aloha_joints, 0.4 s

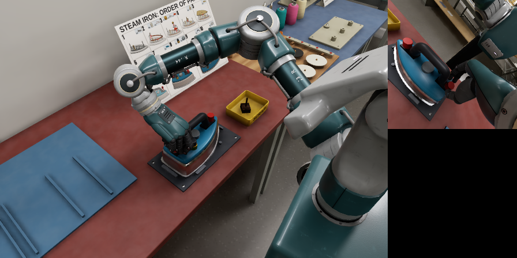R joints 115 28 -115 91 -41 103 48, 436 -88 105, 0 1 -100, -99 -16 0, 25, tips 15 27 124, 24 67 126, 6 66 125, -10 40 66, -21 39 59. Torso joints 560. Base. Camera 113 308 707, 38 -57 -72, -83 -56 0
[2.003, 0.487, -2.002, 1.596, -0.716, 1.798, 0.829, 0.26, 0.015, 0.027, 0.124, 0.024, 0.067, 0.126, 0.006, 0.066, 0.125, -0.010, 0.040, 0.066, -0.021, 0.039, 0.059, 0.560, 0.000, 0.000, 0.000]

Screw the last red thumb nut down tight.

[2.003, 0.487, -2.002, 1.594, -0.716, 1.799, 0.831, 0.16, 0.015, 0.032, 0.125, 0.024, 0.061, 0.126, 0.006, 0.062, 0.125, -0.010, 0.040, 0.065, -0.021, 0.039, 0.059, 0.560, 0.000, 0.000, 0.000]
